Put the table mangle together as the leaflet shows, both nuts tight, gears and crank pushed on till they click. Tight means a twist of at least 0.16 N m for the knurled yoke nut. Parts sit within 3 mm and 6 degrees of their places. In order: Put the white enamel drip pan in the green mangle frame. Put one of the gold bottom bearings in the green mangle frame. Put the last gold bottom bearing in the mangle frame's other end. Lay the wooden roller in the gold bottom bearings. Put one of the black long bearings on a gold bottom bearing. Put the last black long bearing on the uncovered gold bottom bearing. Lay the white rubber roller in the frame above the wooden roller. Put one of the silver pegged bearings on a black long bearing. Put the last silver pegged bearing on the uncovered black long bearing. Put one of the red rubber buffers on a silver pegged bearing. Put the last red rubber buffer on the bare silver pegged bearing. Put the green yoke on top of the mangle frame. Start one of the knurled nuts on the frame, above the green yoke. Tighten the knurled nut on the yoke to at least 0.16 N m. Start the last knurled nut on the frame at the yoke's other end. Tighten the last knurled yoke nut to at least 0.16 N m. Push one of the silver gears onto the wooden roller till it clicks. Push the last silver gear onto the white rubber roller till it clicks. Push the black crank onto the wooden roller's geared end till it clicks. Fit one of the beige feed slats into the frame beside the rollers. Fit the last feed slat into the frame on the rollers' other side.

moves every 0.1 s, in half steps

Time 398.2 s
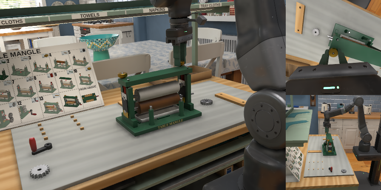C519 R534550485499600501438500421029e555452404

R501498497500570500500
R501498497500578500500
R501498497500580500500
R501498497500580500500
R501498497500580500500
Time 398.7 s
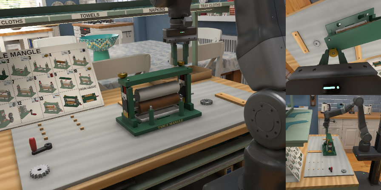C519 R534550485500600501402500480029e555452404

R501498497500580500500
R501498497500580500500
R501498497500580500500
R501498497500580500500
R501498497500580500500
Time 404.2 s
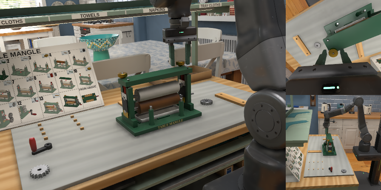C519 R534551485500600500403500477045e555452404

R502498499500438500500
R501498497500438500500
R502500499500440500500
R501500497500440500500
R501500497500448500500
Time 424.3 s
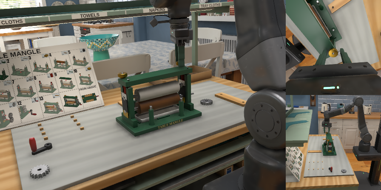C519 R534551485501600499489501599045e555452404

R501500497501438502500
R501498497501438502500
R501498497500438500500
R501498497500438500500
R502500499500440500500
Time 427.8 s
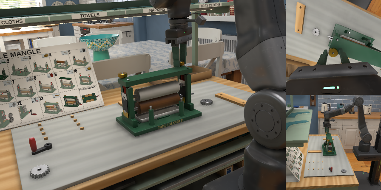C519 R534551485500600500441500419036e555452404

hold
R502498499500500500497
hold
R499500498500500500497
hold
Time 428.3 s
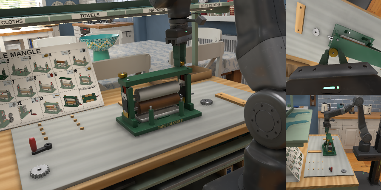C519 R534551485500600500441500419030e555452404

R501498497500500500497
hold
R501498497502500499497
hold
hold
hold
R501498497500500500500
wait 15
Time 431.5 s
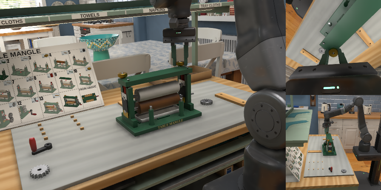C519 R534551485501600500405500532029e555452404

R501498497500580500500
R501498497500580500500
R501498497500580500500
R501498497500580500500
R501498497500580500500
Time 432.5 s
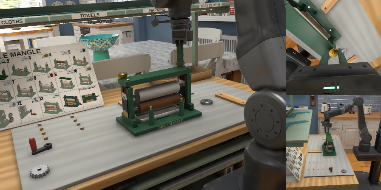C519 R534551485500600499525500597029e555452404

R501498497500580500500
R501498497500566500500
R501498497500536500500
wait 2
R501498497500500500516
hold
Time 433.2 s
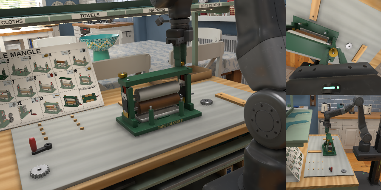C519 R534551485500600499559500580029e555452404

hold
hold
hold
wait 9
R500500500500500500497
hold
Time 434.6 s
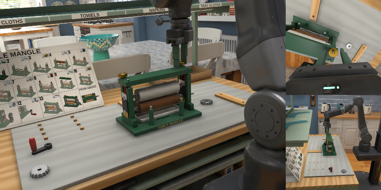C519 R534551485500600499559501580045e555452404

hold
R501498497
hold
hold
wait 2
R501498497500500500497
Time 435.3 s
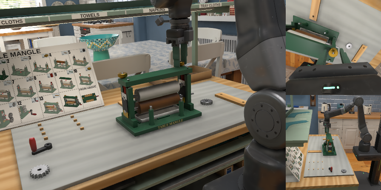C519 R534551485500600499559501580042e555452404

hold
R499498498500500500497
hold
R499500498500500500497
hold
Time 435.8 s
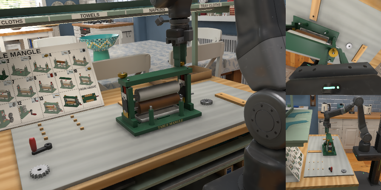C519 R534551485500600499559501580033e555452404

R501498497500500500497
hold
R502498499502500499497
hold
R501500497500500500497
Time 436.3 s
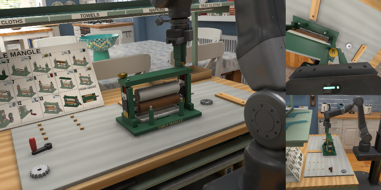C519 R534551485500600499559500580029e555452404

hold
hold
hold
hold
hold
R499498498
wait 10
R499498498500500500516
hold
hold
hold
hold
hold
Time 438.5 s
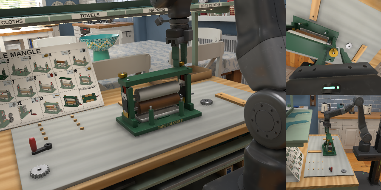C519 R534551485501600499559500580045e555452404

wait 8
R501500497500490500500
R501500497500466500500
R502498499500446500500
R502498499500440500500
R501498497500438500500
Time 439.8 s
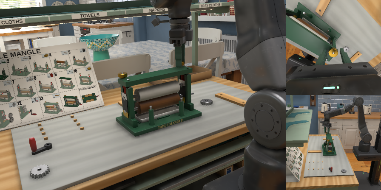C519 R534551485501600499529500596045e555452404

R501500497500438500500
R501498497501438502500
R499498498501438502500
R499498498502438499500
R500500500502438499500
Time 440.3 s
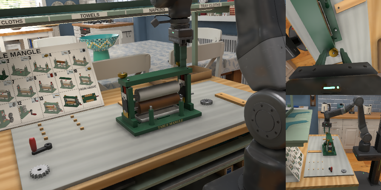C519 R534551485501600500472500596045e555452404

R502500499500438500500
R502498499500440500500
R501498497500440500500
R499498498500438500500
R499500498500438500500
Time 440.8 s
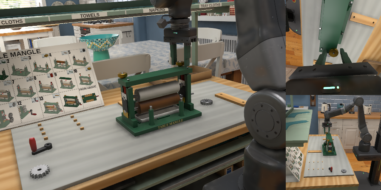C519 R534551485500600501424500565045e555452404

R499500498500438500500
R501498497500438500500
R502498499500438500500
R502498499500438500500
R501500497500438500500
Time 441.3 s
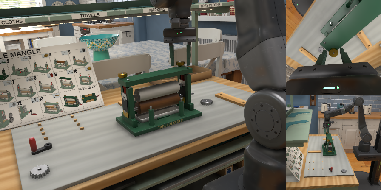C519 R534551485500600501401500512045e555452404

R499498498501438502500
R499498498501438502500
R501498497502438499500
R501500497502438499500
R501498497500438500500
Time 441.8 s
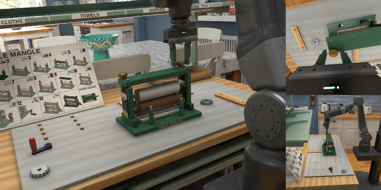C519 R534551485499600501411499455045e555452404

R501498497500440500500
R499500498500440500500
R499500498500448500500
R502498499500470500500
R502498499
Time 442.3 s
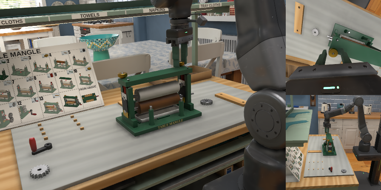C519 R534551485498600500441499419045e555452404

hold
hold
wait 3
R501498497502500499497
hold
hold
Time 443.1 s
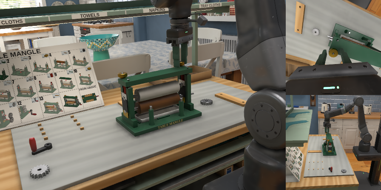C519 R535551485499600501441500419044e555452404

hold
R499500498500500500497
hold
R501498497500500500497
R502498499
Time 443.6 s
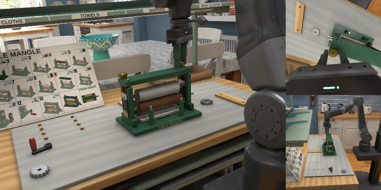C519 R535551485499600501441500419036e555452404

R502498499500500500497
hold
R499500498500500500497
hold
R499498498500500500497
R501498497
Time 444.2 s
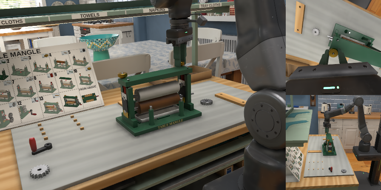C519 R534551485499600501441500419029e555452404

R501498497500500500497
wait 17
R501498497500506500500
R501498497500518500500
R501498497500526500500
R501498497500530500500
R501498497500532500500
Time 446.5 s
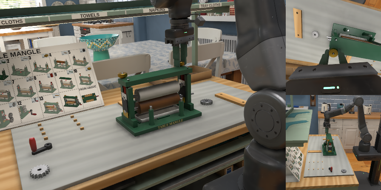C519 R534551485499600501428500431029e555452404

R501498497500532500500
R501498497500530500500
R501498497500530500500
R501498497500532500500
R501498497500532500500
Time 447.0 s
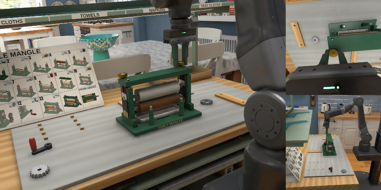C519 R534551485499600501411500455029e555452404

R501498497500530500500
R501498497500530500500
R501498497500530500500
R502498499500532500500
R502498499500532500500
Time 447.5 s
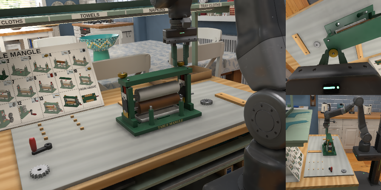C519 R534551485500600501402500482029e555452404

R502498499500530500500
R499498498500530500500
R499498498500530500500
R499498498501526502500
R499498498501514502500
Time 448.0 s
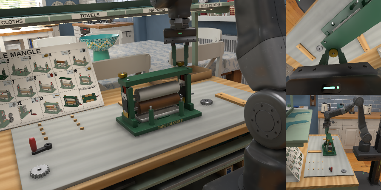C519 R534551485500600501400500509029e555452404

R501498497500504500500
hold
hold
R499498498500512500500
R499498498500540500500
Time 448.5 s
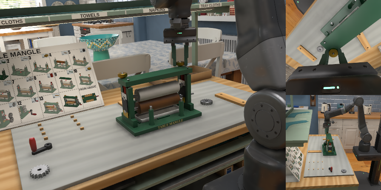C519 R534551485500600501401500515029e555452404

R499498498500564500500
R499498498500574500500
R501498497500574500500
R501498497500574500500
R501498497500574500500
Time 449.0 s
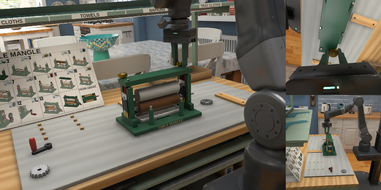C519 R534551485501600501430500571029e555452404

R501498497500574500500
R499498498500576500500
R499498498500576500500
R499498498501574502500
R502498499501574502500
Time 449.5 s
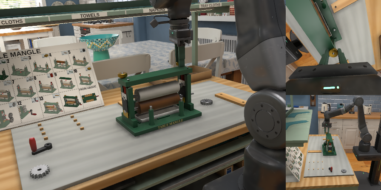C519 R534551485501600500492500600029e555452404

R502498499500574500500
R502498499500574500500
R499498498500574500500
R499498498500564500500
R499498498500534500500
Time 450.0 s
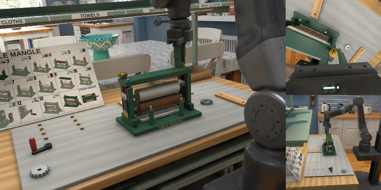C519 R534551485501600500556500583029e555452404

R499498498500510500500
hold
hold
R499498498500500500516
hold
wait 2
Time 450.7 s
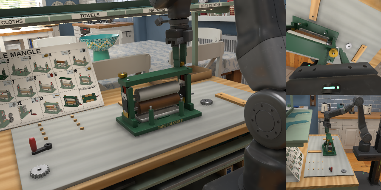C519 R534551485501600500560500580045e555452404

hold
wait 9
R501500497500490500500
R502500499500466500500
R502498499500446500500
R501498497500440500500
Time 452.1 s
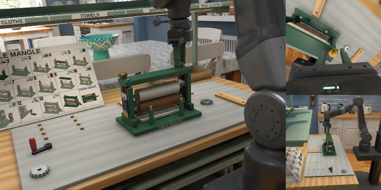C519 R534551485501600500540500592045e555452404

R501498497500438500500
R501498497501438502500
R502498499501438502500
R502500499502438499500
R499500498502438499500
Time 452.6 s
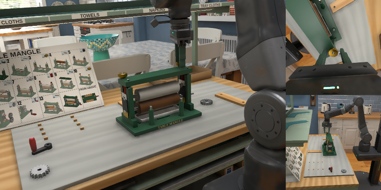C519 R534551485501600501483499599045e555452404

R499498498500438500500
R502498499500438500500
R502500499500440500500
R499498498500440500500
R499498498500438500500
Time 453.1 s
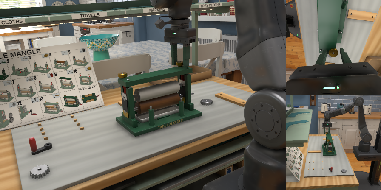C519 R534551485500600501432499573045e555452404

R499498498500438500500
R501500497500438500500
R501500497500438500500
R501498497500438500500
R499498498500438500500
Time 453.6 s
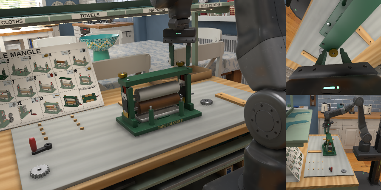C519 R534551485500600501403499524045e555452404

R500498500501438502500
R502500499501438502500
R501498497502438499500
R499498498502438499500
R499498498500438500500
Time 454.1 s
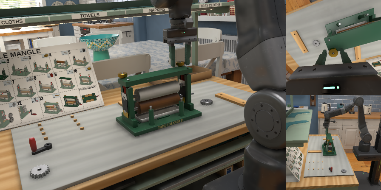C519 R534551485498600501406499466045e555452404

R501500497500440500500
R501500497500440500500
R501498497500438500500
R499498498502448499500
R499498498502472499500
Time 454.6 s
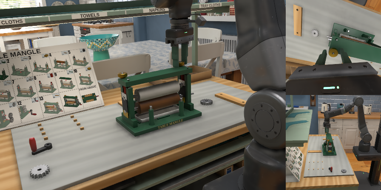C519 R534551485498600500437499422045e555452404

hold
hold
R501500497500500500500
hold
hold
R502498499
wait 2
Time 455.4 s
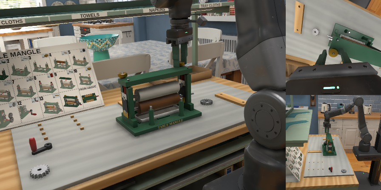C519 R534551485498600501440499420045e555452404

hold
R501498497500500500497
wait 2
R499500498500500500497
hold
R499500498500500500497
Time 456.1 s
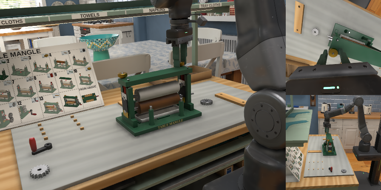C519 R534551485498600500441499420039e555452404

R501498497
R501498497500500500497
hold
R502498499500500500497
hold
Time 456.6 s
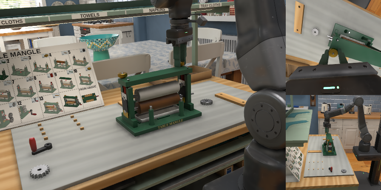C519 R534551485498600500441499420030e555452404

R499498498500500500497
R499500498
R499500498500500500497
hold
hold
hold
hold
R501498497
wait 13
R501498497500512500500
R501498497500544500500
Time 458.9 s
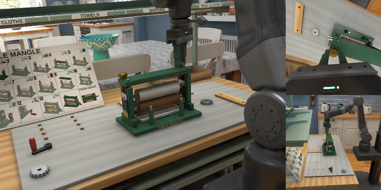C519 R534551485498600500438499422029e555452404

R499498498500570500500
R499498498500578500500
R499498498500578500500
R501498497500580500500
R501498497501580502500
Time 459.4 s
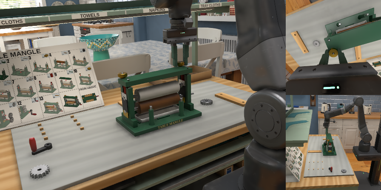C519 R534551485499600501402499480029e555452404

R501498497500580500500
R501498497500580500500
R499498498500580500500
R499498498500580500500
R499498498501580502500
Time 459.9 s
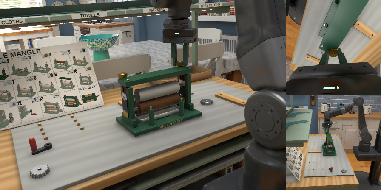C519 R534551485500600502415499552029e555452404

R501498497501580502500
R501498497498580501500
R501500497498580501500
R501500497500580500500
R501500497500580500500
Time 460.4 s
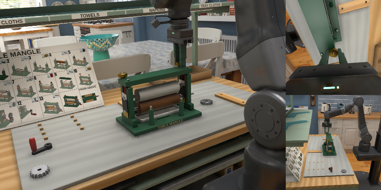C519 R534551485501600501473500596029e555452404

R499500498500580500500
R499498498500580500500
R501498497500580500500
R501498497500580500500
R501498497500568500500
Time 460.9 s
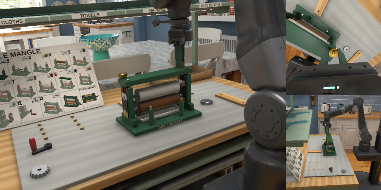C519 R534551485501600500546500589029e555452404

R501498497500538500500
hold
hold
R501498497500500500516
hold
hold
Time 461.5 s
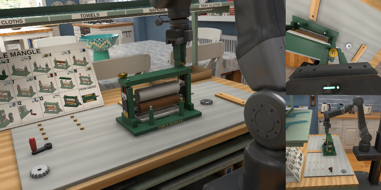C519 R534551485501600499559500580037e555452404

hold
hold
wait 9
R499500498500490500500
R499500498500466500500
R500498500500446500500
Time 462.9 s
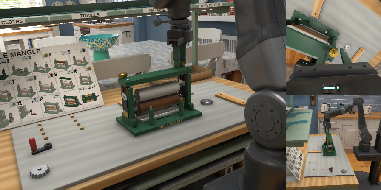C519 R534551485501600500545500589045e555452404

R502498499500440500500
R501498497500438500500
R501498497501438502500
R501498497503438501500
R502500499502438499500
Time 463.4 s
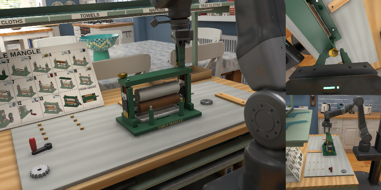C519 R534551485501600501489499599045e555452404

R499500498500438500500
R499500498500438500500
R502498499500438500500
R502498499500438500500
R499498498500440500500
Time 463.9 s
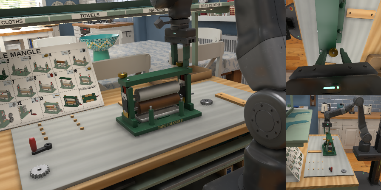C519 R534551485500600501436499577045e555452404

R499498498500440500500
R499498498500438500500
R499500498500438500500
R499500498500438500500
R501498497500438500500
